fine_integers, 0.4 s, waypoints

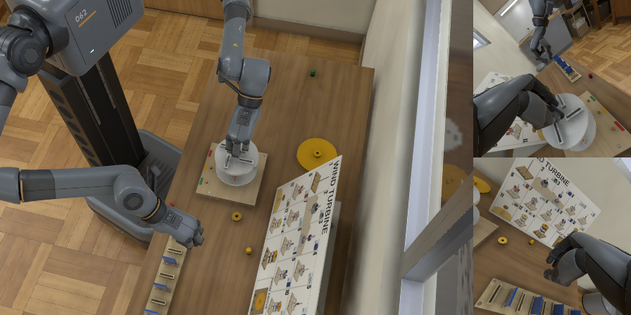R 535 -275 157, 3 0 -100, 98 19 3, 11, tips 17 33 124, 25 61 124, 6 61 125, -13 40 66. L 500 1 174, -1 -8 -100, -30 95 -7, 10, tips 16 -33 124, 25 -59 125, 6 -60 124, -14 -43 56. Base. Camera 904 -566 1337, -29 40 -87, 84 55 -2
53518,-27471,15664,19929,24034,287,1133,1665,3301,12390,2476,6088,12446,560,6080,12470,-1310,4016,6646,49985,61,17449,4711,-30812,1136,1048,1639,-3264,12365,2458,-5918,12518,560,-6005,12449,-1361,-4334,5600,0,0,0

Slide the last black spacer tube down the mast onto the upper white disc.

53527,-27469,15656,19929,24034,286,1156,1674,3302,12394,2471,6145,12440,560,6073,12472,-1324,4005,6616,49991,56,17468,4710,-30818,1142,2515,1637,-2513,12367,2569,-6887,12474,560,-6902,12447,-1361,-4184,6000,-2,1,0
